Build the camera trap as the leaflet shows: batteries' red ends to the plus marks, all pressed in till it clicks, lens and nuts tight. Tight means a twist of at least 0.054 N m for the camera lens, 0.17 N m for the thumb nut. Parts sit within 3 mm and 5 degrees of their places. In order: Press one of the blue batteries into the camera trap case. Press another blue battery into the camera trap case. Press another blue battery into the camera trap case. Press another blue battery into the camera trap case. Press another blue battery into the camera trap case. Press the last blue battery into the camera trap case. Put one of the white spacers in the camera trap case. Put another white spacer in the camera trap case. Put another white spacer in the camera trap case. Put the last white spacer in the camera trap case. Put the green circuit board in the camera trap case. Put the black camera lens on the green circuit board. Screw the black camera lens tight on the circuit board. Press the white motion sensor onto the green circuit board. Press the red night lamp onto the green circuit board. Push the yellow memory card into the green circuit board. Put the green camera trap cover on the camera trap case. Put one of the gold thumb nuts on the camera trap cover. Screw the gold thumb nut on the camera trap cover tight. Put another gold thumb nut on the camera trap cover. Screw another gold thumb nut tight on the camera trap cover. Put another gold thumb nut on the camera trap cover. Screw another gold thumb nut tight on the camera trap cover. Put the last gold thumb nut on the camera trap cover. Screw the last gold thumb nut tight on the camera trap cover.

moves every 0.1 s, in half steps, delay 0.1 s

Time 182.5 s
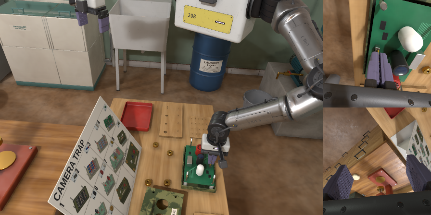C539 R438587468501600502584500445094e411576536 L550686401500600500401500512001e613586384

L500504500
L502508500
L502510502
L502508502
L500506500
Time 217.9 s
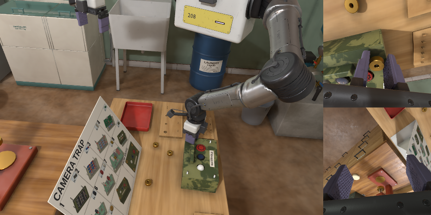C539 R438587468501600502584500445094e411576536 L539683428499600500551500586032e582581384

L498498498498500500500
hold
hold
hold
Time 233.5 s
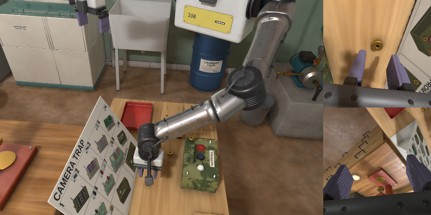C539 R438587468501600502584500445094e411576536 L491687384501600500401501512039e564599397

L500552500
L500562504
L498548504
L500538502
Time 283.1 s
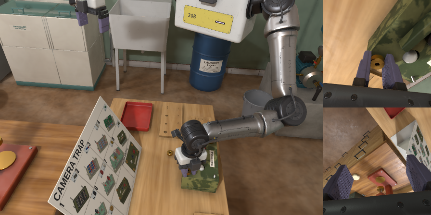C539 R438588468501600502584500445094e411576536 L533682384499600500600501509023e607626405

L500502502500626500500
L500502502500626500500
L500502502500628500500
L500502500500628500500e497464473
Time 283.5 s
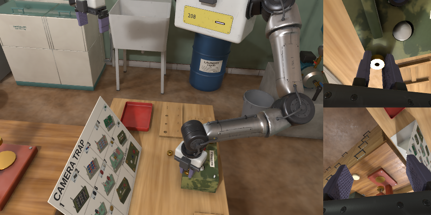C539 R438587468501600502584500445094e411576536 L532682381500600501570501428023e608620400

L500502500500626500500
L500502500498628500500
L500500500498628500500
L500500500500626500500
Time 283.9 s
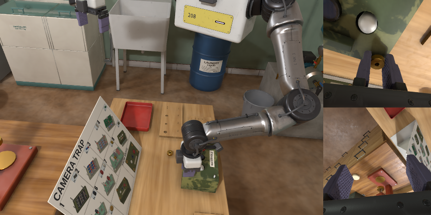C539 R438587468501600502584500445094e411576536 L529682380500600501487501401023e607613396

L500500500500626500500
L500502500500626500500
L500502498500628500500e492470481
L500502498500628500500
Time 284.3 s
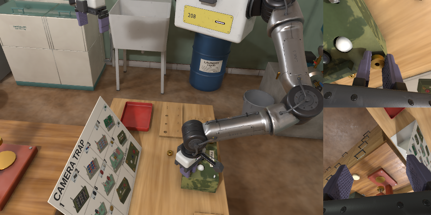C539 R438587468501600502584500445094e411576536 L526682382501600500414501448023e606608392

L500502498500626500500
L500502498500626502500
L500502500500628500500
L500502500500628500500
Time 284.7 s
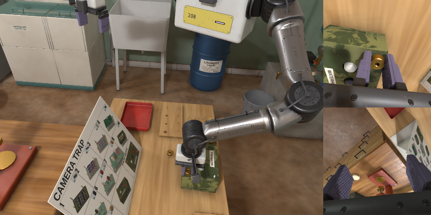C539 R438587468501600502584500445094e411576536 L526682385500600500406500534023e604603390

L500502500500628500500
L498502500500618500514e489474489
L498502500500578500509
hold
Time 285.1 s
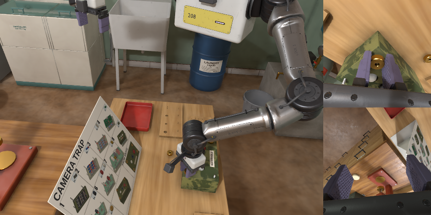C539 R438587468501600502584500445094e411576536 L528682387500600500464501593023e602599387

hold
hold
hold
hold
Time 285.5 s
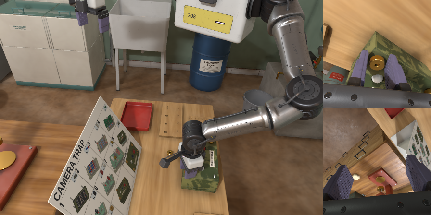C539 R438587468501600502584500445094e411576536 L528682387500600500469501595032e602599387

hold
L500500500500450500500
L500500500500400500500
L502500500500374500500
L500500500500374500500
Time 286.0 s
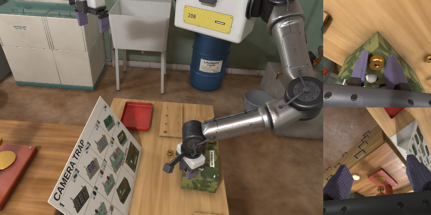C539 R438587468501600502584500445094e411576536 L527682386501600500432500573032e603602389

L500500498500374500500
L500502500500374500500
L502502500498372500500e509520511
L502500500500372500500
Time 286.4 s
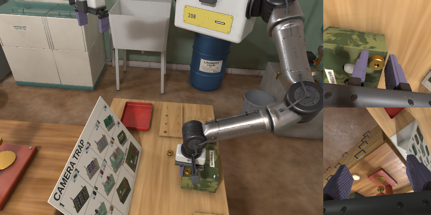C539 R438587468501600502584500445094e411576536 L526682383500600500400500504032e605606391

L500498500500374500500
L500500500500374500500
L498502500500374500500
L500502500500372500500
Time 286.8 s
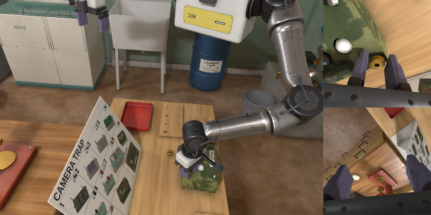C539 R438587468501600502584500445094e411576536 L527682380500600500444500417032e607612395

L500500500500372500500e502522516
L500500502500374500500
L498500500500374500500
L500500500500374500500
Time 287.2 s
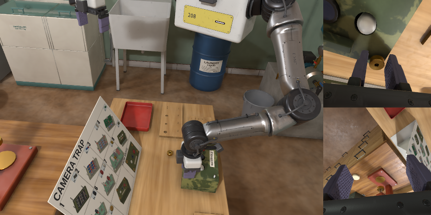C539 R438587468501600502583500445094e411576536 L530682380500600501530501404032e607618399

L500500502500372500500
L500500502500372500500
L500500502500374500500e499528524
L500500500500374500500
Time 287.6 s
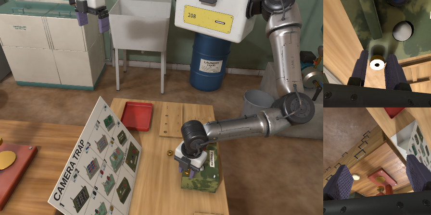C539 R438587468501600502584500445094e411576536 L532682382499600500589501454032e608623403

L500500498500374500500
L500500500500372500491
L500500500500374500500
L500500502500382500486e490530531
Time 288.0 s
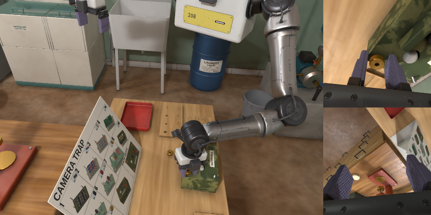C539 R438587468501600502584500445094e411576536 L532682385499600500586501551031e606631411

L502500500500424500500
L500500502500468500500
hold
L500500500500508500492
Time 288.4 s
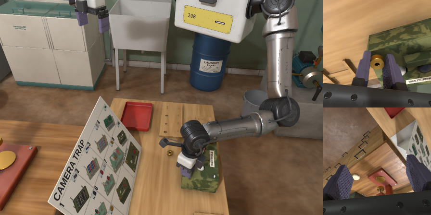C539 R438587468501600502584500445094e411576536 L531682386499600500555501584024e605633413

L500500500500552500500
L498500500500596500500
L498500500500622500500
L500500500500626500500e509462463
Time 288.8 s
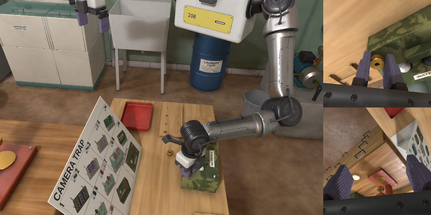C539 R438587468501600502584500445094e411576536 L532682385499600500586500552024e607629409

L500500500500626500500
L500500500498628500500
L500500500498628500500
L500500500500628500500
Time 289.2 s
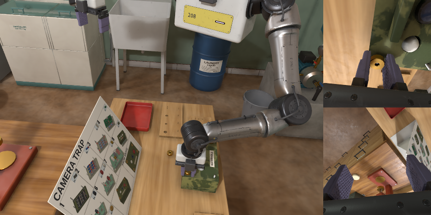C539 R438587468501600502584500445094e411576537 L532682383499600500597501476024e607624404

L500500500500628500500
L500500502500626500500e497468473
L500500500500626500500
L500500500500626500500
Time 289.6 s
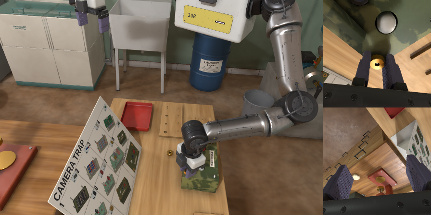C539 R438587468501600502584500445094e411576536 L530682380500600500531501405024e607616397

L500500500500626500500
L500500500500628500500
L500500500498628500500
L500500500498626500500e492470481
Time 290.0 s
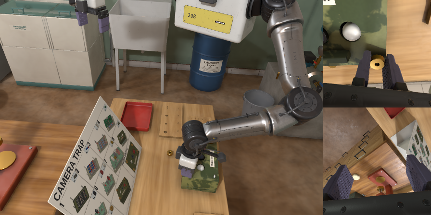C539 R438587468501600502584500445094e411576536 L527682381500600501445501417024e606611394

L498500500500626500500
L498500500500628500500
L498500500500628500500
L498500500500626500500
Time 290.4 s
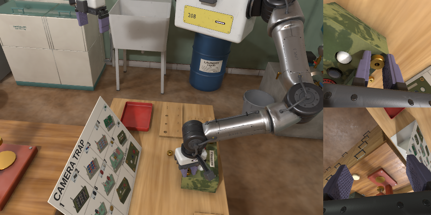C539 R438587468501600502584500445094e411576536 L526682383500600500402500480024e605607391

L498500500500628500500
L498502500500628500500e490474487
L498502500500628500500
L498500500500618500514
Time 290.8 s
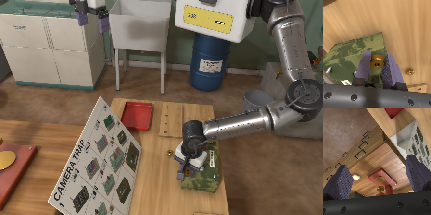C539 R438588468501600502584500445094e411576536 L527682386500600500431500572024e603601388

L498500500500578500507
hold
hold
hold
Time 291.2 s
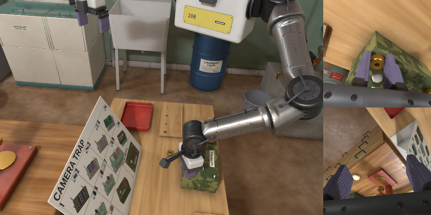C539 R438587468501600502584500445094e411576536 L528682387500600500470500595030e602599388

L500500500500500500500
hold
hold
L502502500500450500500
L502502498500400500500
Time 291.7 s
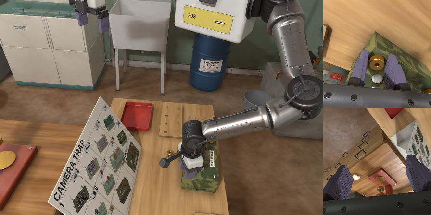C539 R438587468501600502584500445094e411576536 L528682387500600500468500595031e602600388

L502502500500374500500
L500500500500374500500e509518509
L500500500500374500500
L500500500500372500500
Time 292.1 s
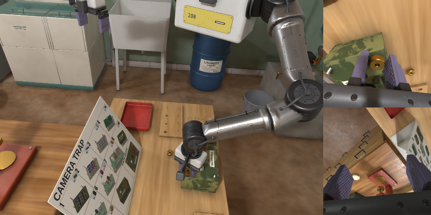C539 R438587468501600502584500445094e411576536 L526682385500600500407500537031e604604390

L500500500500372500500
L500502500500374500500
L500502500500374500500
L500502500500372500500e505520513
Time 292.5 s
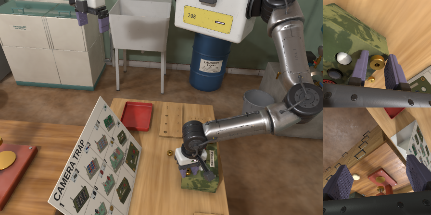C539 R438587468501600502584500445094e411576536 L526683381500600501414500450031e606610393

L500500500500374500500
L500498500500374498500
L500500502500374498500
L498500502500372500500
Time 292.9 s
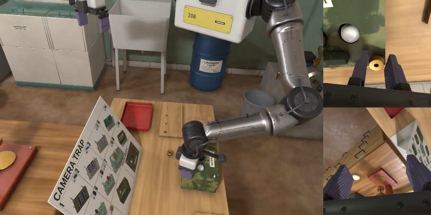C539 R438587468501600502584500445094e411576536 L529682380500600501474501403031e607613395

L500502502500372500500
L500500500500374500500
L500500500500374500500e502526520
L500500500500372500500
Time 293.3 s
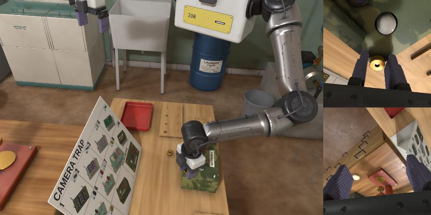C539 R438587468501600502584500445094e411576536 L532682381500600501568501427031e608621401

L500500500500374500500
L502500500500372500500
L500500500500372500500
L498500498500372500492e492530529
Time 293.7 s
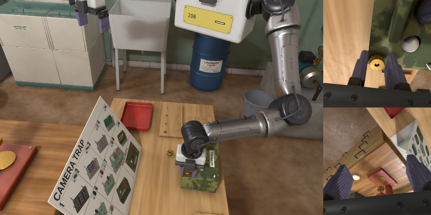C539 R438587468501600502584500445094e411576536 L533682384499600500600501508031e607627407

L500502498500374498500
L500500498500382498486
L500500500498424500500
L500500500498470500500
